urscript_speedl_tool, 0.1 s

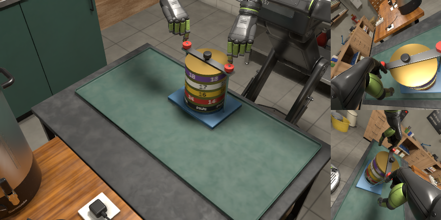R 29 665 1059, 0 100 0, 54 0 -84, 32, tips 15 14 125, 15 79 126, 7 44 74, -10 40 66, -21 40 59. L 205 667 923, 0 100 -1, 43 1 90, 30, tips 15 -15 124, 16 -74 125, 6 -44 74, -10 -40 66, -21 -39 60. Camera 899, -2 70 71, 100 3 0

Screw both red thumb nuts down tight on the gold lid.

speedl(in_tool([0.042, 0.095, -0.004, 0.00, 0.00, 0.00]), a=5) # right
rq_move(171) # right
set_thumb([0.000, 0.000, 0.000]) # right
set_index([0.000, 0.000, 0.000]) # right
set_middle([0.000, 0.000, 0.000]) # right
set_ring([0.000, 0.000, 0.000]) # right
set_little([0.000, 0.000, 0.000]) # right
speedl(in_tool([-0.069, 0.003, -0.009, 0.00, 0.00, 0.00]), a=5) # left
rq_move(172) # left
set_thumb([0.000, 0.000, 0.000]) # left
set_index([0.000, 0.000, 0.000]) # left
set_middle([0.000, 0.000, 0.000]) # left
set_ring([0.000, 0.000, 0.000]) # left
set_little([0.000, 0.000, 0.000]) # left
